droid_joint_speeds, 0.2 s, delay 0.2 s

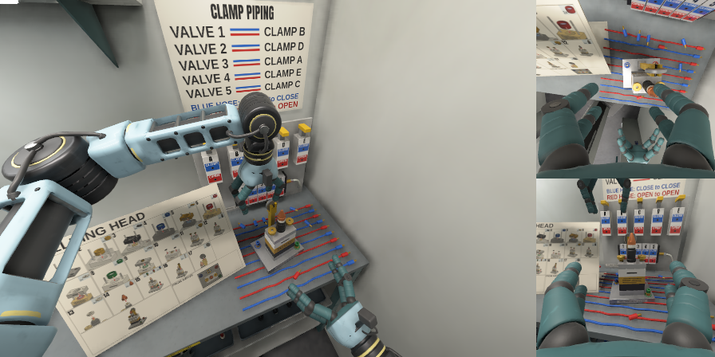R joints -38 37 -22 133 8 10 94, 358 -65 1011, 76 64 7, 64 -77 0, 112, tips 19 -66 131, 19 66 131, -19 66 131, -19 -66 131. L joints 102 30 -86 97 -85 100 17, 474 96 1137, 9 7 -99, 64 -77 1, 71, tips 19 44 131, 19 -43 131, -19 -43 131, -19 43 131. Torso joints 764. Base. Camera 137 13 1476, 77 12 -62, 16 -99 0

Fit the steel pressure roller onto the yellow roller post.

[0.00, 0.00, 0.00, 0.00, 0.00, 0.00, 0.00, 0.00, 0.000, 0.000, 0.000, 0.000, 0.000, 0.000, 0.000, 0.000, 0.000, 0.000, 0.000, 0.000, -0.01, 0.23, 0.10, 0.54, 0.17, 0.00, 0.30, 0.30, 0.000, 0.009, 0.000, 0.000, -0.007, 0.000, 0.000, -0.008, 0.000, 0.000, 0.006, 0.000, 0.000, 0.000, 0.000, 0.00]
